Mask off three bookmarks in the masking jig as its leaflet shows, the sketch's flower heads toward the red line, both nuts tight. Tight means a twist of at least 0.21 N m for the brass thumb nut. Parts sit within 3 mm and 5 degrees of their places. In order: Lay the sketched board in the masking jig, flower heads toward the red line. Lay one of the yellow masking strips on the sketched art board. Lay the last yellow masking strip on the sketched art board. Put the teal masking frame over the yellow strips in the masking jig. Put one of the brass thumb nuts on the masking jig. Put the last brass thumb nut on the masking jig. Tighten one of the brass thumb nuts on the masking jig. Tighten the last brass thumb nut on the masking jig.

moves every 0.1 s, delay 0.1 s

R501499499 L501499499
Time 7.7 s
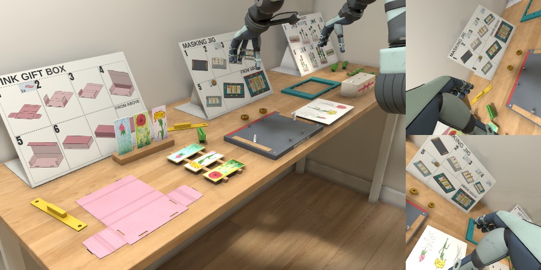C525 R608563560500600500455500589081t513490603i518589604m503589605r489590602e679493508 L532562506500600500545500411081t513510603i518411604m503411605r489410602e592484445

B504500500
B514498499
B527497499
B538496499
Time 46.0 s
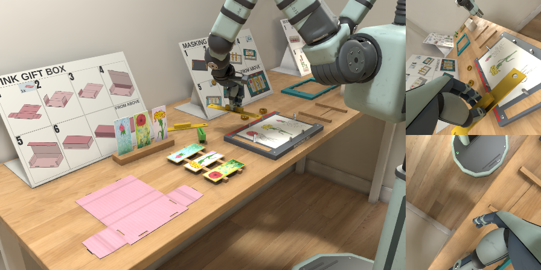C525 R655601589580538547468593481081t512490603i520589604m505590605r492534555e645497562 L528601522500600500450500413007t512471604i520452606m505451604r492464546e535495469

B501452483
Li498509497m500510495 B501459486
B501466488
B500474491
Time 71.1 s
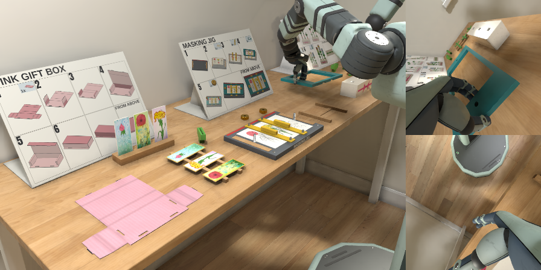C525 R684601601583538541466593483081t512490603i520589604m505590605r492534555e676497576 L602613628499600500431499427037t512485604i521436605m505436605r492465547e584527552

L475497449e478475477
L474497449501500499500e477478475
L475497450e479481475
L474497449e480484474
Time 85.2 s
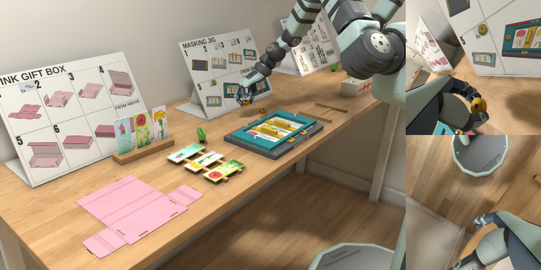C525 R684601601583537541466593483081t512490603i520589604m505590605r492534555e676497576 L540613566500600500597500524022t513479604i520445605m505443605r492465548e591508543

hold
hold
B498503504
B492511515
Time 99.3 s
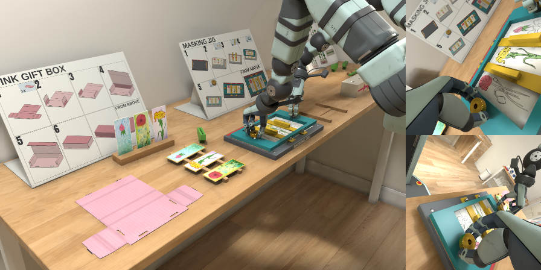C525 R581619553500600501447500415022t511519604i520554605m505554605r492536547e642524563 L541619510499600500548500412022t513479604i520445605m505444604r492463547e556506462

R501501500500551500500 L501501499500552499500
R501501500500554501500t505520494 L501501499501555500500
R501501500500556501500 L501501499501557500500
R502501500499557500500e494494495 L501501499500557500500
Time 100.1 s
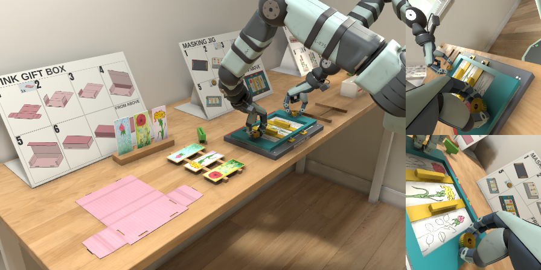C525 R581619553500600500412500547022t511521604i520555605m505556605r492536547e647517561 L541619510500600500415500447022t513479604i520446605m505444604r492463547e543519458

R502501499500545500500t505518495m500491497 L501501499500546500500
R502501499500547500500 L501501499500546500500
R501501499500550499500 L501501500500549500500
R501501498500554499500 L501501500500554500500
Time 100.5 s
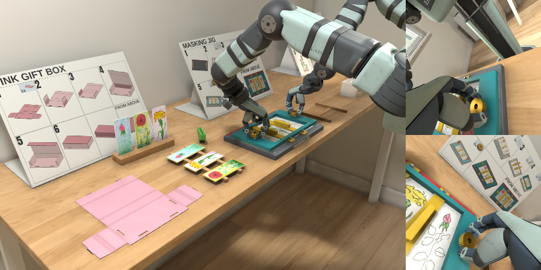C525 R582619554500600500459500591022t513521604i520556606m506555605r492536547e627515547 L541619510500600500400500509022t513479604i520445605m505444604r492463547e544528467

R502502498500558500500e465516466 L501501500500557500500
R502501498500558500500 L501501500500558501500
R502501498500550500500e476517473 L501501500500551501500
R501501498500541500500 L501501500499541500500
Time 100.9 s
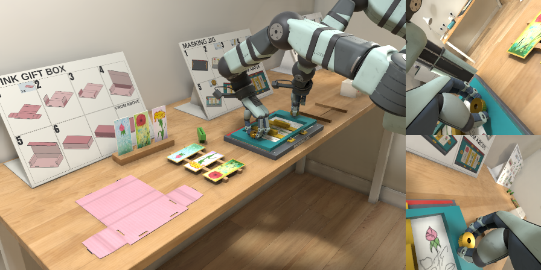C525 R582619553500600500536500593022t514521604i520556606m506555605r492536547e614521535 L541619510500600501437499578022t513479604i520445605m505444605r492463547e553536479

R501501498500525500500 L501501500499525500500
R501501498500511500500 L502501500500511500500
hold
hold
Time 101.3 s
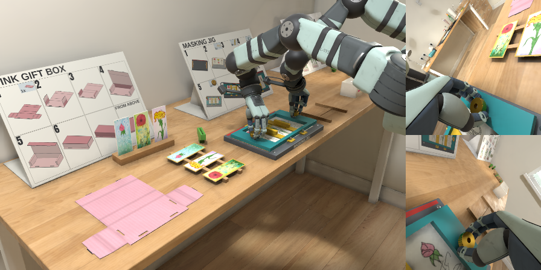C525 R582619553500600500562500578022t514521604i520556606m506555605r492536547e609525530 L540619510500600500463500593022t513479604i520445605m505444605r492463547e561538485

R500500499t501516496i498490497m500494498 L502499500t499486496i499507498m500507498
R500500499499498500500t500507499i499496499m500497499 L503498500500498500500t499494499i500503499m500503499
R500499498499492500500t500499500i501500500m499500500 L503499500500492500500t500501500i500499500m500500499
R500499498500483500500i500501500m500501500 L502499500500484500500m500499500
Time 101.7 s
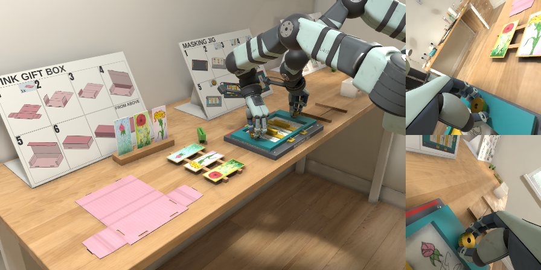C525 R582619553500600500561500579023t514520604i520557606m506556605r492536547e609525530 L541619510500600500461500592023t513479604i521444605m505443605r492463547e560538485

R500500499500466500500t500499500 L502499500501467500500t500501500
R500500500500451500500t500499500i499500500m501501500 L501499499501451500500i499500500m500499500
R500499499500444500500t500497500i500501500m500502500 L501499499500443500500t500502500i499499500m500498500
R500499499500442500500t499494500i500506500m500506500r500499502 L501499499500442500500t500505500i499494500m500495500r500501502
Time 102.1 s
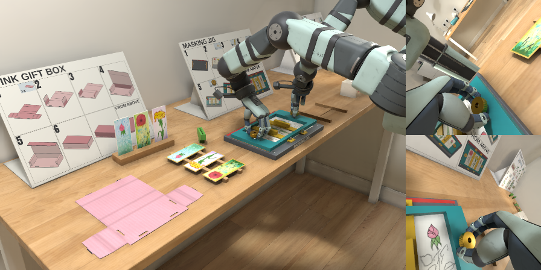C525 R582619553501600500511500599027t515519604i520559606m506558606r492536547e613518531 L541619510500600500419500559027t513481604i520442606m505441605r492463547e552536478

R501499499499443501500t499495500i500506499m500507499r500499504 L501499499500444500500i500493499m500496500r500501504
R502499499499445501500t499498500i500503499r500498506e535486532 L501499500501446500500t500502500i500495499r500501504
R502499500500449501500m500501500r500499505e534487527 L502499500501449500500i500499500r500501504
R501499501501454501500t499501500r500499504 L501499499500454500500r500501504
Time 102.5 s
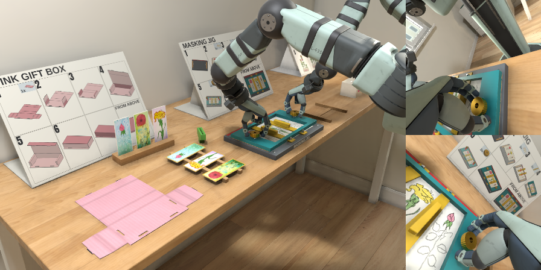C525 R582619553501600500435501576037t514514604i520564605m506565605r492534551e626510540 L541619510500600500402500482036t513485604i520436605m505437605r492465551e544527466

R501499501500457501500r500500503 L501499499500457500500
R501499501500455500500 L500499500500456500500r500501502
R501500501500453500500 L501499500501454500500
R500500501500450500500 L501499500501451501500r500500501
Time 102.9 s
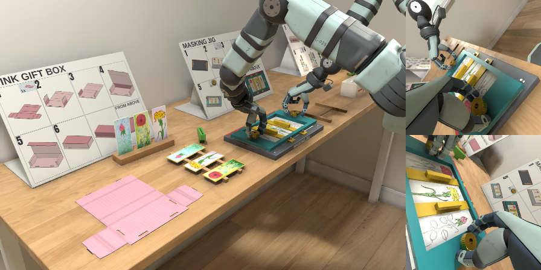C525 R582619553500600501403500522036t513515604i520564605m506564606r492534555e641509553 L541619510500600499433500426035t513484604i520436606m505437605r492466555e543518458

R500500500499446500500 L500499500500447501500r500500501
R501499500499443500500 L500499500500444500500
R501499501500443500500 L500500500500444500500
R501500501500446500500 L500500499500446501500e519490516
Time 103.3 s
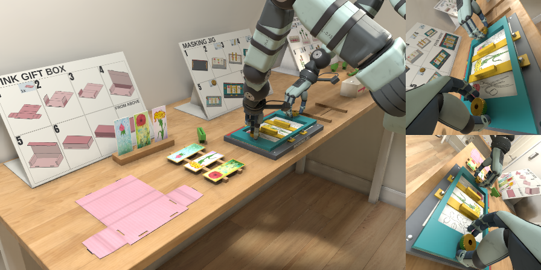C525 R582618553500600500415500448036t513515604i520564605m506564606r492534555e645515559 L541619510501600499503499400035t513484604i520437606m505437605r492466556e546510453

R501500500500449500500 L500499500501449501500e513498515
R501500499500451500500 L500499500501451501500e508507518
R501499498500451500500 L500499500500451501500e506515526
R501500498500450499500 L500499500500449501500e513518535
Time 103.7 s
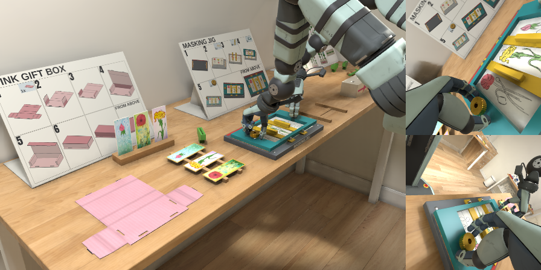C525 R582619553499600500472500404036t513515604i520564605m506564606r492534555e635522558 L541619510500600500569500427035t513484604i520437606m505437605r492466556e552508459

R501500499500447499500 L501499500500446500500
R501500499500445500500 L501500500500444500500
R501499499500451500500 L502500500500450501500
R501499498501461500500 L502500499500459500500
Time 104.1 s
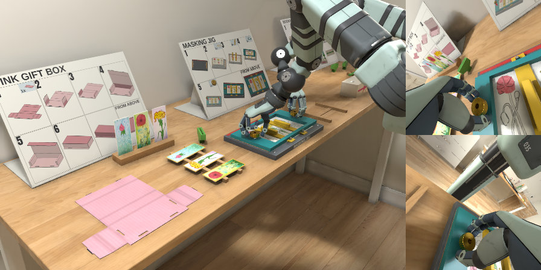C525 R582619553499600500538500408036t513515604i520564605m506564606r492534555e621530550 L541619510500600500599500486035t513484604i520437606m505437605r492466556e560514473

R501499498501477500500 L501500499500476500500
R500499498 L501500499500490500500
hold
hold
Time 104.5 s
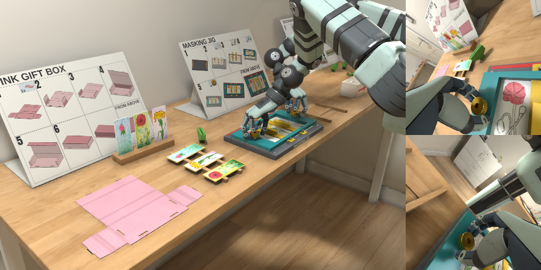C525 R581619553499600500570500428036t513515604i520564605m506564606r492534555e614532543 L541619510500600500597500525035t513484604i520437606m505437605r492466556e564518479

hold
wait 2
R502500499
hold
hold
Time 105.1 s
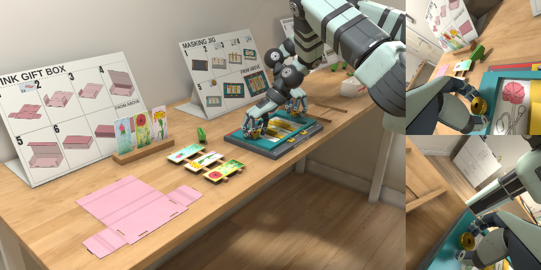C525 R582619553500600500569500428036t513515604i520564605m506564606r492534555e614532544 L541619510500600500597500525035t513484604i520437606m505437605r492466556e564519479

hold
Rt500503500i500497500m500496500 Lt500497500i500504500m500502500
Rt500505500i500494500m500494500 Lt500495500i500506500m500504500
Ri500496500
Rt500504500i500496500m500494500 Lt500496500i500506500m500504500
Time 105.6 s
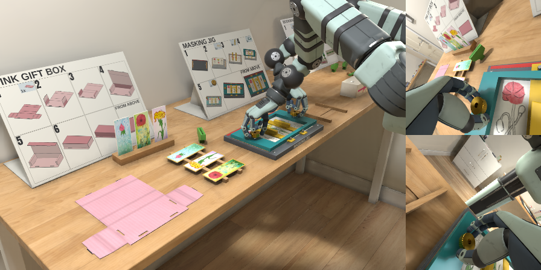C525 R582619553500600500569500428029t513518605i520560605m506559606r492534555e614532544 L541619510500600500597500525029t513481604i520440606m505440605r492466556e564519479

Rt500499500i500496500 Lt500496500i500501499m500504500
R501499499 Lt500496500m500499500
R501499499500505500500t500504499i499500500m500498499 L501499499500506500500t500495499i500505499m500502499r500500499
R501499499500517500500t500513497i499497499m500494497r500500499 L500499499500518500500t501489497i499509498m500505498r500500497
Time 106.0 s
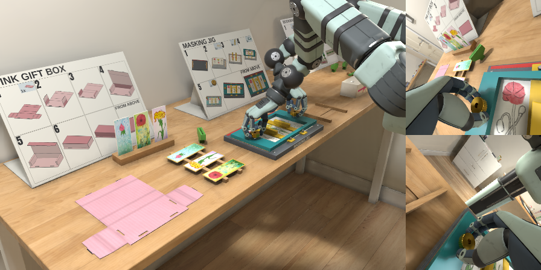C525 R582619553500600500569500428026t513517605i520556605m506556606r492534555e614532544 L541619510500600500597500524025t513479605i520441605m505440605r492466556e564519479

R501500499500532500500t501520495i499493498m499491496r500500497 L500500499500532500500t501488496i499510498m500507498
R501500499500546500500t502520494i499492497m499490496 L500500499500545500500t500487496m500507498e481487476
R501499499500552500500t504520495i499492498 L501499499500552500500t500485496r500500498
R501499499500552500500r500500498 L501500499500552500500r500500498e471488462
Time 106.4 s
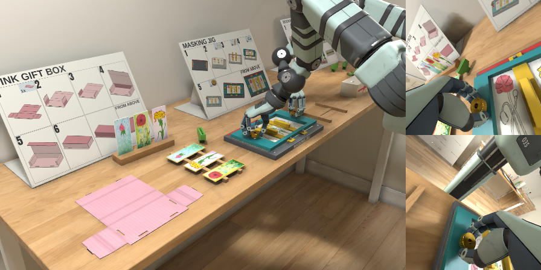C525 R582619553500600500525500403022t511520604i520555604m505555605r492534553e621529550 L541619510500600500596500473022t513478604i520444605m505443604r492466553e560514473

R501499499500551500500r500500498 L501500499500551500500t500484495i499508498r500500498e480486465
R502499499500550501500r500500498 L501500499500550500500t501482495i499509498m500508498r500500498e488487471
R502499499500550501500 L501500499500550500500t501481494i498510497r500500498e492492479
R502499498499551500500r500500498 L500499499500551500500m500508497r500500498e485502480
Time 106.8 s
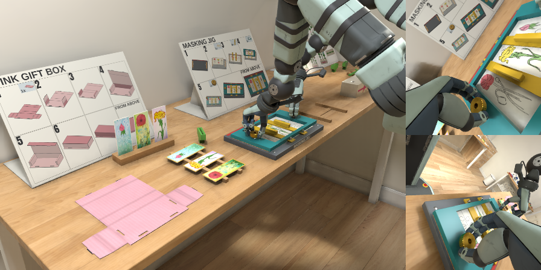C525 R582619553500600501454500411022t511521604i520556605m505555605r492534550e635522557 L541619510500600499554500416022t513478604i520444605m505443605r492466550e552508460

R502499498499553500500e527486506 L500500500500553499500r500499498
R502500498500555500500 L500500500501555499500i499510498
R502500498500556500500i499491497r500501499 L500499499501557500500
R502500498500556500500 L500500500500557500500
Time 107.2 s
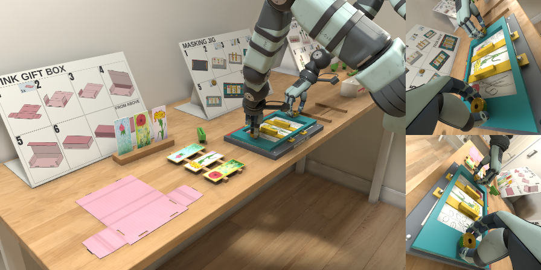C525 R582619553500600500405500468022t511521604i520556605m505555605r492534549e646515559 L541619510500600500482500402022t514479604i520445605m505443604r492465548e545510452

R502500498500556500500e484488483 L501500500499557500500i499509497r500499499
R502500498500552500500t505518494r500501499e474491478 L501499500500553500500
R502500498500547500500 L501499500500548500500
R502500498500545500500 L501499500499546500500
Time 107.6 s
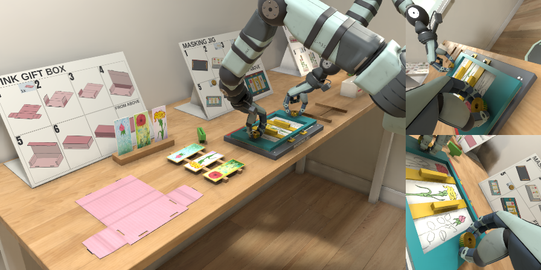C525 R582619553500600500410500543022t512522604i520557605m505556605r492535548e641510553 L541619510500600501418500443022t514479604i520445605m505444604r492464547e542518457

R501500497501546500500 L501500500499546500500t498480494m500507498
R501500497501547500500 L501500500499548500500
R501500498500550500500 L501499500499551500500
R501500498500554500500 L502500500499554501500
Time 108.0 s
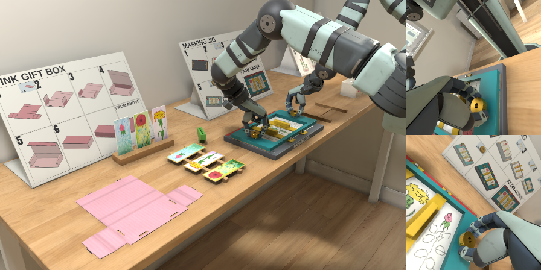C525 R582619553500600500455500589022t513522604i520557605m505556605r492536547e624509537 L541619510500600501400500506022t514478604i520444605m505443605r492464547e544528466

R501499498500557500500 L502500501499556501500
R501499498500558500500 L502500500499557501500
R501500498500552500500 L503500500499552501500
R501500498500543499500 L503500500499543501500
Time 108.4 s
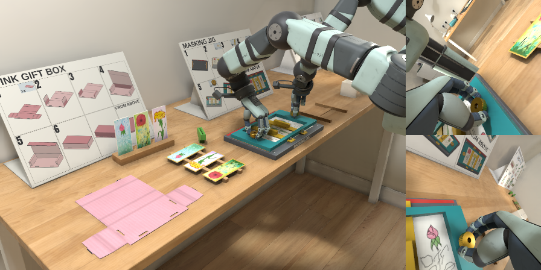C525 R582619553500600500533500594022t513522604i520557605m505555605r492536547e613517528 L540619510500600501434500575022t513478604i520444605m505443605r492464547e552536478

R501499498500528499500 L503499500499529501500
R501499499500513500500 L503499500499514501500
hold
hold
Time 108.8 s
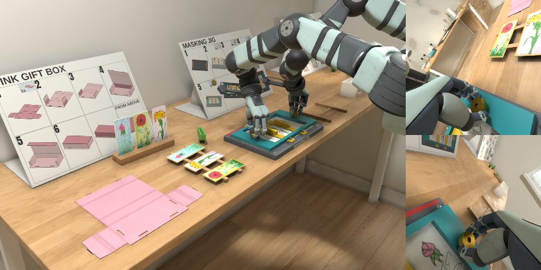C525 R582619553500600500563500578022t514522604i520557605m505555605r492536547e609523527 L541619510501600501463500593022t513478604i521444605m505443605r492464547e561538485

R501499499500499500500t501512497i499493498m500493498 Lt500487496i499507498m500506498
R501499499500497500500t500504499i500498499m500498499 L502500499500498501500t500496499i500502499m500502499
R501499499500492500500t500499500i500501500m500501500 L502500500500492501500t500501500i500499500m500499500
R501499499500484500500 L502499500499483501500
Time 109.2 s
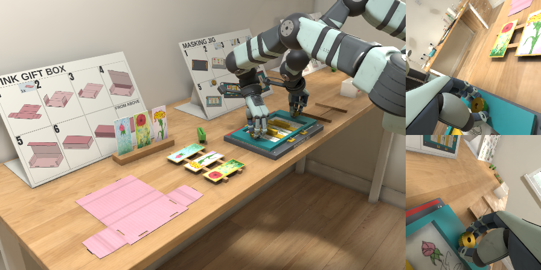C525 R582619553500600500560500580023t514521604i520558605m505556605r492536547e609523527 L541619510500600501461499592023t513479604i521444605m505442605r492464547e561538485

R500500499500467500500t500499500m500501500e509486506 L502500499500466500500t500501500i500499500m500499500
R500500500500451500500i500501500m500501500 L502500499500451500500m500499500
R500500500500443501500t500497500i500503500m500503500 L501499499500444500500t500503500i499497500m500497500
R501499499500442501500t499495500i500505500m500506499r500499503 L501499499500442500500t500505500i499494500m500495500r500501503
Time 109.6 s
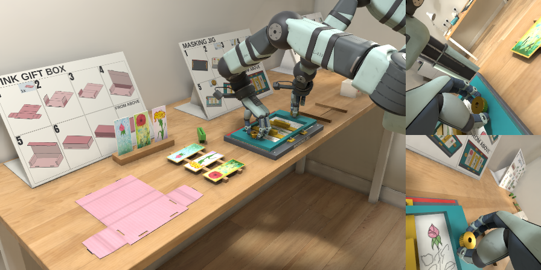C525 R582619553501600500511500599027t514519604i520559605m505558605r492536547e613517528 L541619511500600500419500559027t513481604i521442605m505441605r492464547e552536478

R502499499500443500500t499496500m501507499r500499504 L501499499500443500500i499495500m500497500r500502505
R502499499500445500500i500501500r500498505 L501499499500445500500t500502500m501498500r500502505
R501499500500450501500m500501500r500499505e539492538 L501499500500450500500r500501505
R501499501500454501500 L501499500501455500500
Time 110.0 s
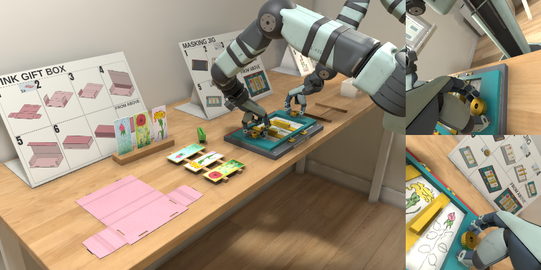C525 R582619552501600500436500576036t513515604i520563605m505565605r492534552e624509537 L541619510500600500402500482036t513485604i520437605m505437605r492466552e544527466

R501499501500456500500 L501499500501457500500r500500503
R501499501500456500500r500500501 L500498499500456501500
R500499501499454500500r500500501 L500499499500455500500
R500500501499450500500 L501499500500451500500
